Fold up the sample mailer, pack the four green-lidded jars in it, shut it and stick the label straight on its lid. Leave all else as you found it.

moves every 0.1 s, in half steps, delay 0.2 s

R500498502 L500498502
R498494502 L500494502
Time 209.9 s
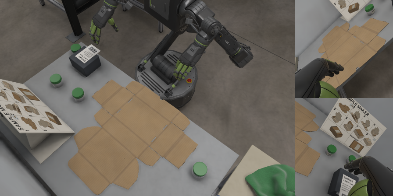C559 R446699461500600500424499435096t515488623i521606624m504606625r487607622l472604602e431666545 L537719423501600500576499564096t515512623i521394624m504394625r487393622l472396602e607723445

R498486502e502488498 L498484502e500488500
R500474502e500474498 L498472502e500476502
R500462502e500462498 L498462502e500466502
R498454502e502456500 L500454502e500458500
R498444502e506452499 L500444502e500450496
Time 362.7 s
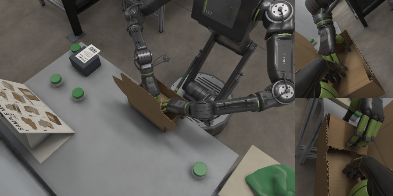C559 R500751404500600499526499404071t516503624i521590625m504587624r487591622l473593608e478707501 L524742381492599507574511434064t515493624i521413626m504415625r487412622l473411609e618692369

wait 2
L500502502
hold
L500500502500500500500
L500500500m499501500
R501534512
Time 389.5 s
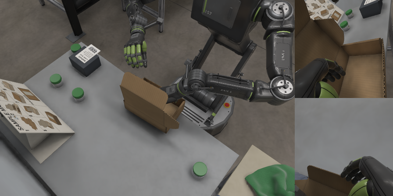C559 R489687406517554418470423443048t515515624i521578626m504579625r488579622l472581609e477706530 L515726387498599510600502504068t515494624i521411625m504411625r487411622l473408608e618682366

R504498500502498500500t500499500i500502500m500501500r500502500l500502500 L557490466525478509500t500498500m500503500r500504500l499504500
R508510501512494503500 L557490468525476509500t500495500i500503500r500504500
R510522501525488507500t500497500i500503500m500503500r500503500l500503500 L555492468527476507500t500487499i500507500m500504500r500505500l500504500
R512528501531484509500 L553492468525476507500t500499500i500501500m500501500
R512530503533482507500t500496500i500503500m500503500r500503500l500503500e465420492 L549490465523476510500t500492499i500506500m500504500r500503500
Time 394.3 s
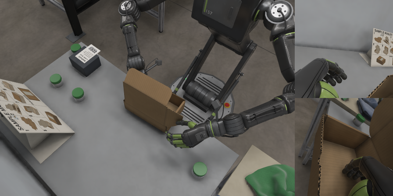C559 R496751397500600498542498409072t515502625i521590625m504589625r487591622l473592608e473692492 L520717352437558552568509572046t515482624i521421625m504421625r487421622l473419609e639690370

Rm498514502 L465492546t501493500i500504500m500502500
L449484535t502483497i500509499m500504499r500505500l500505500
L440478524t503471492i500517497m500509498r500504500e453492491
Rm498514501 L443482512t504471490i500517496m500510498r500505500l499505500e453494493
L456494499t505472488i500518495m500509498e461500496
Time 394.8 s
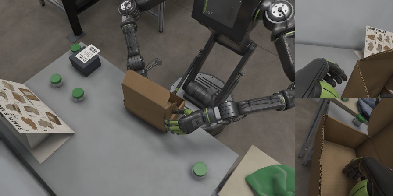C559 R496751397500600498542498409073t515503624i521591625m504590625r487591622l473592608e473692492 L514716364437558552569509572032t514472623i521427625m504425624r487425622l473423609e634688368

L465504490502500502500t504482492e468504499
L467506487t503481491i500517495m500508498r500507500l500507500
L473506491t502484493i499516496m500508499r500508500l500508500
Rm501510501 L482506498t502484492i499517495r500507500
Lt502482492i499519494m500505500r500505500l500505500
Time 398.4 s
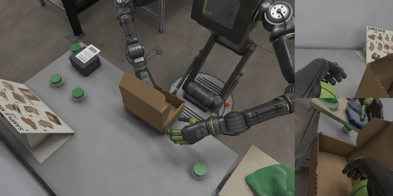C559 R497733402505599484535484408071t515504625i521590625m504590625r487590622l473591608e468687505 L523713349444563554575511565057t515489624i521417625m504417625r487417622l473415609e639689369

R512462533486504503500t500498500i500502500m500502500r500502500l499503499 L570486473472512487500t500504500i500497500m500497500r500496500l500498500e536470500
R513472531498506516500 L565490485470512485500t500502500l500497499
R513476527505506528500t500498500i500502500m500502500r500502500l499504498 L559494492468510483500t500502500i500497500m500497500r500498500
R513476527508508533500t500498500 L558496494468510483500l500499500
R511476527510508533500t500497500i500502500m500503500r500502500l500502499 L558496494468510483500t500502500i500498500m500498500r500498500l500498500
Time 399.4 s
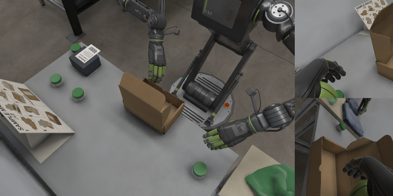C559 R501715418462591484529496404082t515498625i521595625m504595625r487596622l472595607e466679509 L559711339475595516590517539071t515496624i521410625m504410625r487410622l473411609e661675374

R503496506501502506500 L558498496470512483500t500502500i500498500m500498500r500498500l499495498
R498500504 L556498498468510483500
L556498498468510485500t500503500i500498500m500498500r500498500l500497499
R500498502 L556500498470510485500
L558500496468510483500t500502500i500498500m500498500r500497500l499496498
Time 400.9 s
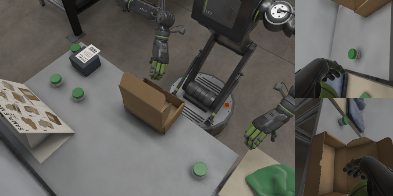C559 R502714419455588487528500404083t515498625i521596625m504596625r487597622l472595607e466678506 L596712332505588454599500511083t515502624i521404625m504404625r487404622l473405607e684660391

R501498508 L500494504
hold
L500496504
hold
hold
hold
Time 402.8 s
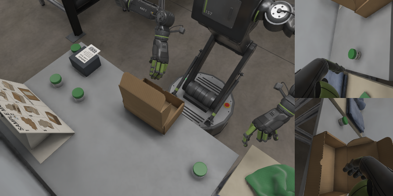C559 R502713420455588487528500404085t515497625i521597625m504597625r487593622l472595607e466677506 L596712333505588454599500511096t515512623i523399626m506393625r490460566l478461560e685660391

Rm502506500r504473454l505461451
Rm501503500r503492471l503488459
Rr500499489l500503481
Rr500500496l500502495
Rr499500498l500500497 B500497499
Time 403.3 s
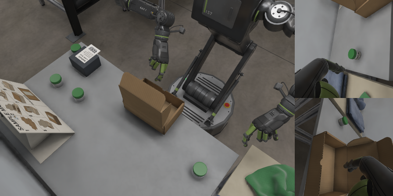C559 R502713420455588487528500404096t515488623i524606624m506606625r491540569l479538564e466677506 L596712333505588454599500511096t515512623i523399626m506393625r490460566l479461560e685660391

Rl500500498 B502487496
B504473491
B505459487
B505449484
B506446483
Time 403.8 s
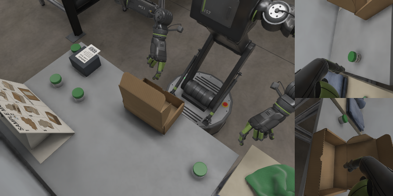C559 R495713426454588488526500403096t515488623i524606624m506606625r490540566l479539560e457677517 L588712336504589454600501509096t515512623i523399626m506393625r490460566l479461560e673660395

B506450484
L508502497500500500500 B505459486
B503472491
B501488496
hold
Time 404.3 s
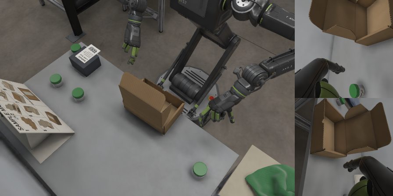C559 R468714449454588490520499402096t515488623i524606624m506606625r490540566l479539560e439677537 L556711354502588453600500503096t515512623i523399626m506393625r490460566l479461560e648660405

L510500495
hold
hold
hold
hold
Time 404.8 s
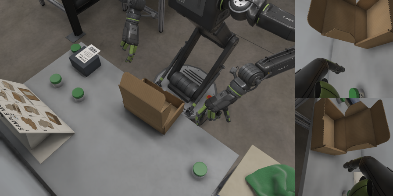C559 R469713448454588491520500402096t515488623i524606624m506606625r490540566l479539560e439677538 L556712354501588453600500503096t515512623i523399626m506393625r490460566l479461560e648660405

hold
hold
hold
R467504477500502500500t500501500i500499500m500499500 L486510463500496500500t500499500i501497499m500501500
R433510455i500498501m500498500 L470520425500494500500t500494502i501500500m500504501r500500499
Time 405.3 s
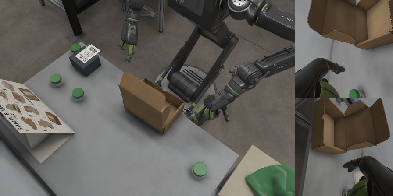C559 R468713449454588491520500402096t515488623i524606624m506606625r490540566l479539560e439677538 L555712354501588453600500503096t515512623i523399626m506393625r490460566l479461560e648660405

R422512444500504500500 L463528411500494500500t500496501i501499499m500504500r500499500
R421512442t500501501i500498501m500498500 L464528409498492500500t500496501i500501499m500505500
R422510444498504500500 L467526411498492500500t500492502i500499500m500502501
R424508448498504500500t500502501m500498500e503496470 L470522421498494500500t500499500i500498499m500502500
R424508448498504500500i500499500e504494463 L481512454498496500500t500494501m500504500r500500499
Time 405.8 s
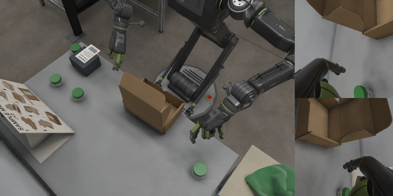C559 R450717435454588493517501401096t515489623i524604625m506604625r490540566l479539560e440678532 L548719333504589454600500509091t515507624i524403627m506399625r490460566l479461560e632672394

R424508446498504500500t500503501m500499500 L495500486t500488501i500501500m500507500r500500497l500500497
R424510446498504500500t500507501m500498500r500500499l500500499 Lt500503499i500497498m500499500r500501500l500501500
R424508446t500502500i500498500m500498500r500501500l500499500 Li500494498r500500501l500500501
R424508444498504502500t500504501i500497501m500497500r500500499 Lr500500502
R428508447t500498499i500499500m500499500r500500501
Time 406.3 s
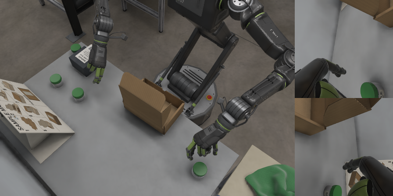C559 R429720420454589494513501401092t515495625i524602625m506602625r490540566l478539559e442678520 L544721324505588453599500511082t515500625i523406627m506402626r490460565l479461559e627675392

R457504470498502500500l501500500 Lt500501500
R487498493 Li501495498
hold
Rt500499500 L500496504
R498502502t500501500i500498500m500499500 L500502502t500499500i500498499m500502500
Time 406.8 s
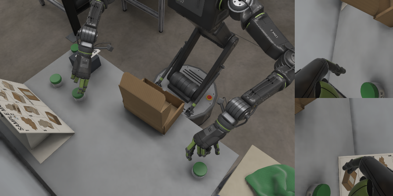C559 R417721410454589495511500401091t515494624i524600625m506600625r490540567l479539560e445678512 L544722324505588453599500511090t515507624i523403627m506400625r490460566l478461560e627675392

R490524501 L499522494i500498499
R482544504t500502500i500499500 L501542488t500498500i500497498m500503500
R478552504i500499500m500498500 L501552486t500498500i500496498
R478552504t500502500m500499500e509518489 L501552488t500497500m500502500
R480552504t500507501i500497500m500497500r500500499l500500499 L501552488
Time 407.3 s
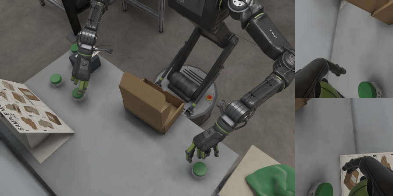C559 R414728411454588495511500401088t515495624i524598625m506599625r490540567l479539560e446682511 L544728322505588453599500511086t515505624i523405627m506402625r490460566l478461560e625678391

R478550504t500505500i500496500m500495500l500501500 L503550486t500495501i501494499m500503500
R478552504t500508501m500496500 L502550484t501481501i500502500m500510500r500500498l500500498
R478548502t500519500i500491501m500491500r500500497l500501498 L502546482t500497500i501503498m500503500r501500500l501500500
R486528501t500499500i500499500m500499500r500500501l500499500 L503526490t500491500i500501500m500505500r500500499l501500499
R496506502r500500501 L502506498t501479498i500509501m500511499r500499498l500500498
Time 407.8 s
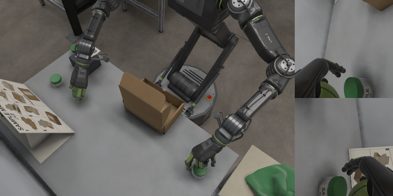C559 R408743411454588495511500401075t515503625i524594626m506594625r490540566l479540560e450688507 L545743317505588454599500511071t516492626i523404627m506409625r490460565l478461559e620684391

Rm500503500l500500501 Lt500506499i500501499m500498500r500500501l500500501
Rt500502499i500497499m500495500 Lt499504499i500498498m500504500l500500501
Rt500503500i500496500m500495500 Lt499506499i500495498m501500500
Rt500504500i500495500m500495500 Lt500503500i500502500m501500500
Rt500505500i500494500m500495500 Lt500503500i500505500m500498500
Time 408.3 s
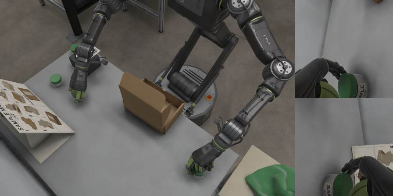C559 R407746411453588495511500401071t515504624i523590625m506590625r490540566l478539559e450688507 L545746316505588453599500511066t515491625i524407626m506413625r491460566l479461559e620685391

Rm500495500 Lt500504500i500505500
Ri500495500m500495500 Li500504500
Rt500504500i500495500m500495500 Li500505500
Rt500504500i500495500m500495500 L500496504
Rt500504500i500495500m500495500 Li500504500
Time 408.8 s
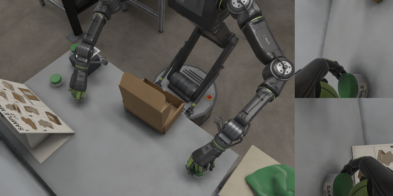C559 R407746411453588495511500401058t515510624i523583625m506582625r490540566l478539559e450688507 L545746316505588453599500511066t515494624i523412626m506413625r491460566l479461559e620685391

Rt500504500i500495500m500495500 Li500505500
Rt500499500i500501500m500495500
Rt500515498i500494499m500494498r500500499l501500499 Li500505500
Rt502532493i499486498m500487496r500500497l501500497 Li500505500
Rt503544486i498479495m499482493 Li500505500
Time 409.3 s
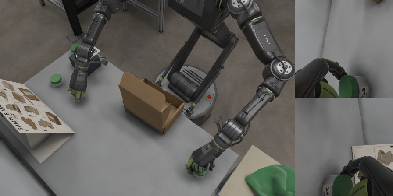C559 R407746411453588495511500401051t515511624i524579625m506577626r490540566l478539559e450688507 L545746316505588453599500511063t515494624i523419625m506413625r491460566l479461559e620685391

Rt503541487m499481493r500500497 Li500505500
Rt504542487i498477495m499478493r500500497l501500498 Li500505500
Ri498476495l501500498 Li500505500
Rr500500497l500500498 Lt500493500i500503499m500503499
Rt504542486i498477495r500500497l500500498 Lt501475498i499510498m500511499r499500497l500500498
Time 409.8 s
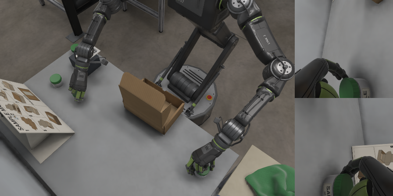C559 R407746411453588495511500401046t515516624i524577625m505576625r490540562l479540556e450688507 L545746316505588453599500511060t515494624i524426626m506413625r491460566l479461559e620685391

Lt503459492i498517495m500519496
Rr500501498l500501498 Lt504458490i498522494m500518496r500500497l501500497
Lt506459488i497532491m500516496r500500497
Lt507459487i496534490l501499498
Rr500501499l500501499 Lr500500497l501499498
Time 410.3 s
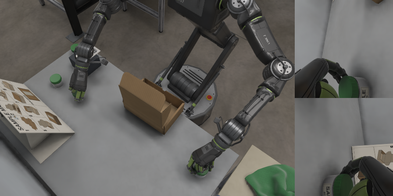C559 R407746411453588495511500401046t515515624i524577625m505576625r490540558l479540553e450688507 L545746316505588453599500511046t513486624i525424626m506425623r490460563l479461557e620684391

Lr500500497l500500498
Lm499512496l500500498
R500490502r499501499l500501499 L500490502t507461489i497530491m499510497r500499497l500500498
R502456504 L502454504t506470493i498526493m500506498l500499498
R503418510 L505414508r500499498l500499498
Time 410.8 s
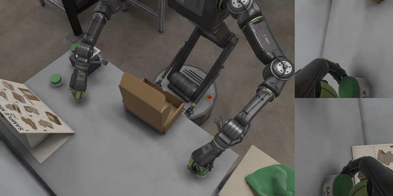C559 R407746411454588495511500401046t515516624i524577625m505576625r490541557l478541552e450688507 L545746316505588454599500511046t513487624i524425626m506427624r490460559l479460554e620684390

R506400521m500479493r500501499 L514398515t506467492i496527492m500506498r500499498e528456501
R513404531e474456539 L523402524t506469493i496526493m500505498l500499499
R526418534e476458539 L524416536r499499499
R542434532 L515434551500502500500t505467492i497527492m500506498r499498500
R565460527502498500500 L501458570500504500500t505463490i496529491m499508498
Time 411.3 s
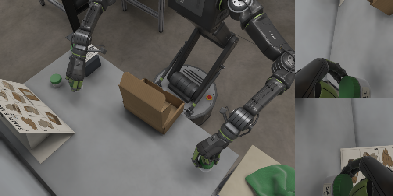C559 R409724415453588494511499401046t515516624i524577625m506576625r490543556l478542551e443677517 L549724319505588453599500511046t515487624i525425626m506427624r490458556l478459551e629674392

R583478521500496500500 L487478588500504500500t506459488i495531490m499510497r500499500
R594492518500494500500 L480490597502506500500t506457487i495532490m500511497
R598494518 L478492601502506500500m500510497
R600494518502496498500 L478494601500506500500
R598494516502496498500 L478494601500506500500
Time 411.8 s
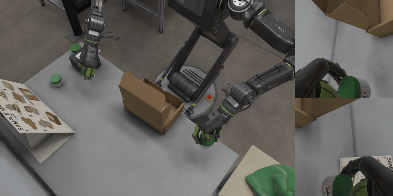C559 R430716421453588493514499401046t515516624i524577625m506576625r490543556l478542551e441676524 L547716341503588453600500507045t516487624i522425626m505428624r490457556l478458551e638668397

R598494516500496500500 L479494603502506500500
R598494516500496500500e504500483 L480494595
R598494516500496500500e506498477 L488496558
R596494512500492500500 L496498521500502500500
R582500497502482498500 Lt504461489i499531491m501508498
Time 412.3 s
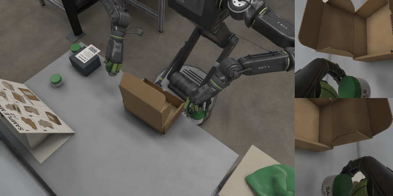C559 R457715425453588491518499402046t515516624i524577625m506576625r490543556l478542551e442677521 L541714367501588453600501503045t516487624i522424626m505428624r490457556l478458551e640667399

R568504481502472498500 Lt502469493i500527493m501504499r500500499
R560506476500466500500 Lt502470493i499527493
R558508474500464500500 L498496502
R557508472500464498500 Lt505470494
R557510466500464498500
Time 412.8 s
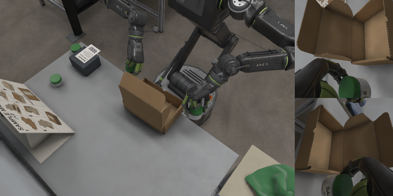C559 R478716421456588481540500408046t515516624i524577625m506576625r490543556l478542551e445679513 L541715367501588453600500502046t513487624i525425626m506427624r490457556l478458551e640667399

R551516452500466500500e520502458 Lt507469494
R546522443498466500500e525502451
R530532443498472498500e526508457
R512544446500480498500
R491560451498488500500
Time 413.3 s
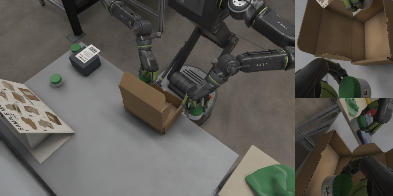C559 R493721407465588468567500426046t515516624i524577625m506576625r490543556l478542551e451680501 L541715367501588453600500502046t514488624i525425626m506428624r490457556l478458551e640667399

R473570457498496500500
R473562469
R478550480
R482544486 Lt507468493
R485538488
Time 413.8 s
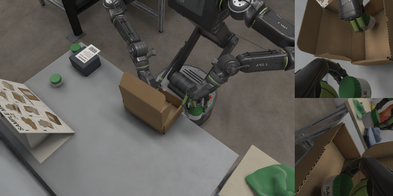C559 R489738395468588466572500431046t515516624i524577625m506576625r490543556l478542551e457687495 L541715367501588453600500502046t514488624i525425626m506428624r490457556l478458551e640667399

R491522495
R496506500 Lt505464491i496529491m500506498
Lt505460489i495531490m500508498
Lt505456486i495533489m500509497
hold
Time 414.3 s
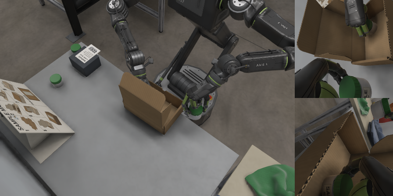C559 R487745392467588466572500431046t515516624i524577625m506576625r490543556l478542551e459690494 L541714367501588453600500502046t516488624i525425626m506428624r490457556l478458551e640667399

Rt503533491i498482496m500484495 Lt505465491i497529491m500505498
Rt501512499i499494499m500494499 Lt505469493i496527492m500503499
Rt500499500i500501500m500501500
Rt500497500i500503500m500503500
Rt500496500i500505500m500505500
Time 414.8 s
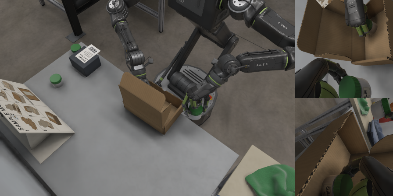C559 R486745392467588466572500431048t515514624i523578625m506576625r490543556l478542551e459690495 L541715367501588453600500502046t516487624i524425626m506428624r490457556l478458551e640667399

Rt500487500i500515500m500515500r500500503l500498503
Rt500489500i500511500m500512500r500499503l501497505
Rt500494500i500505500m500507500r500498507l501497505 Lt503469493
Rt500500499r500499504l501499505
Rt500502500m500499500
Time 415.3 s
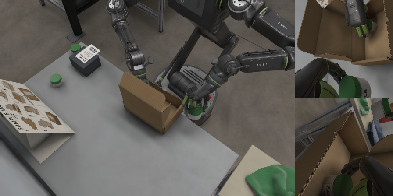C559 R486745393467588466572500431074t515502625i524591626m506591626r490542559l478540554e459690495 L541715367501588453600500502046t517487624i523425626m506428624r490457556l478458551e640667399

R500490504r500500502l500500503
R507460511r500500502
R514428521t500499500i500501500m500501500r500500502 Lt502469493
R520420536t500499500r500500502e473460515
R525428550t500498500i500502500m500502500e472462521
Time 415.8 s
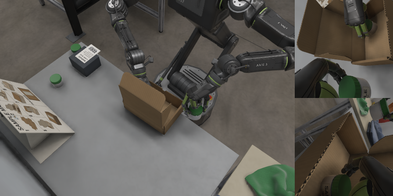C559 R487739394467588466572500431071t515504624i524590626m506590626r490541564l478539559e457687496 L541715367501588453600500502046t516487624i523425626m506428624r490457556l478458551e640667399

R528432555
R524436556500502500500t500498500i500502500m500502500r500499501
R495454551500516500500
R467476546502528500500t500498500i500502500m500502500 L497498506500502500500
R452484545502534500500 L483502526500514500500
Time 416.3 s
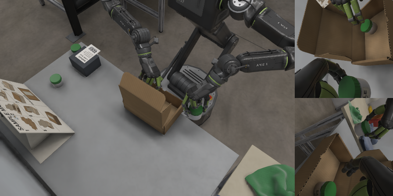C559 R493721407466588466571500429076t515501624i524592626m506592626r490540566l478539559e449679503 L541714367501588453600500502046t515487624i523425626m506428624r490457556l478458551e640667399

R452484543500536500500t500498500i500502500m500502500 L467504546500528498500
R452484543500534500500 L461506554500534498500
R450484543500534500500t500498500i500502500m500502500 L459506555500536500500
R446486540500534500500 L455508553500536500500
R439490535502532500500m500502500 L451510549500534500500
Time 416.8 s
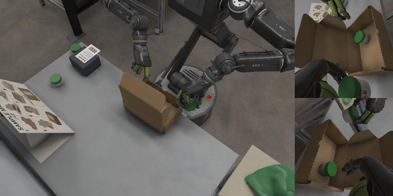C559 R480717419458588478545499411081t515499624i524595626m506595626r490540566l478539559e444678513 L534716377492588454598500481046t515487624i523425626m506428624r490457556l478458551e636670396

R426496526502524500500t500499500e487488533 L440516542500534500500
R413500517500518502500t500499500i500501500 L431522535500534500500e439532474
R405504512500514502500 L434534519500528502500
R403506510500514500500t500499500i500501500m500501500 L442544502500520502500t504465491i498529491m500506498
R403506510500514500500 L452560483500510500500t505461489i498531490m500508498
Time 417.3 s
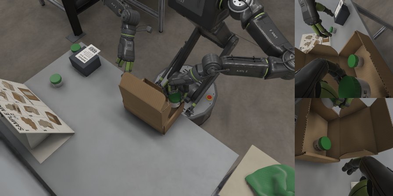C559 R460716426454588490522500402085t515497624i524597626m506597626r490540566l478539559e441677523 L517721388477588459587500451046t515487624i523425626m506428624r490457556l478458551e622679390

R405504510500514500500t500499500i500501500m500501500 L460570468t505457487i497533489m500510497
R403504510498514500500 L475562468t507458487
R402506508498514502500t500499500i500501500m500501500 L486548477
R403506510500514502500 L488542481t509458487
R405506510500514500500i500501500m500501500e500494498 L490538483t509465491i494530490m500506498
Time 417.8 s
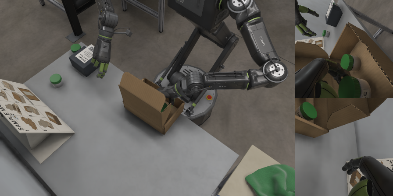C559 R432718428453588496509500400087t515496624i524598626m506598626r490540566l478539559e440677529 L506738382474588461583500445044t512486624i527425626m506428624r490457556l478458551e612687389

R402504508498514500500e499492494 L493522491t509470494i494527492m500503500
R402504508498512502500t500499500m500501500 L498506498
R404506508500512502500 Lt508465491i496529491m500506498
R402504508500514500500i500501500m500501500 Lt506460489i497531490m500508497
R402504508500514500500 Lt506456486i497532489m500509496
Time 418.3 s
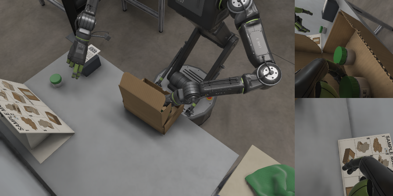C559 R405720431453588502496500400090t515494624i524599626m506599626r490540566l478539559e440676527 L504744379474588461583500445046t516488624i524425626m506428625r490457556l478458551e610690389

R410504507498514502500 L502502502i496533489m500509497
R446502506 Lt506457487
Lt507457487
hold
R502498502
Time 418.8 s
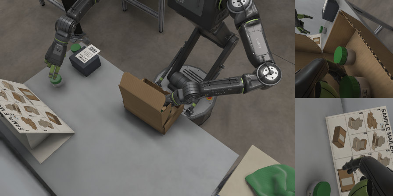C559 R384722432454588507485500401091t515494624i524600626m506599626r490540566l478539559e442676520 L504744378474588461583500445045t515487624i525425626m506429624r490457556l478458551e610690389

hold
L500498502500500500500
hold
hold
hold
